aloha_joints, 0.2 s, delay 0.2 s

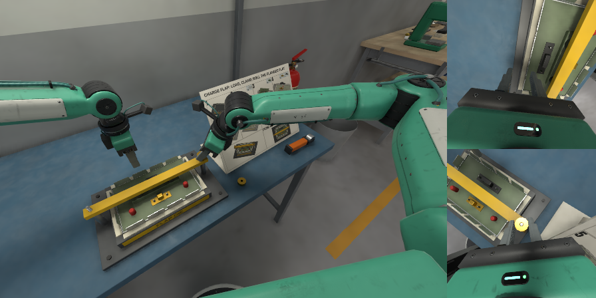R joints 96 37 -98 116 -96 53 13, 537 -15 976, 20 49 -85, 93 -37 1, 28. L joints 115 41 -119 108 104 -73 -6, 555 201 972, 0 0 -100, -92 -40 0, 39. Torso joints 602. Base. Head -10 45. Camera 135 -14 1395, 69 -12 -71, -17 -98 0
[2.009, 0.716, -2.085, 1.893, 1.816, -1.273, -0.108, 0.35, 1.671, 0.643, -1.708, 2.028, -1.667, 0.923, 0.234, 0.26, 0.602, 0.000, 0.000, 0.000, -0.176, 0.786]

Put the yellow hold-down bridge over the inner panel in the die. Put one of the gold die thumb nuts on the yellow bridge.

[2.010, 0.716, -2.085, 1.893, 1.816, -1.273, -0.108, 0.35, 1.667, 0.644, -1.706, 2.028, -1.669, 0.915, 0.234, 0.39, 0.602, 0.000, 0.000, 0.000, -0.175, 0.786]
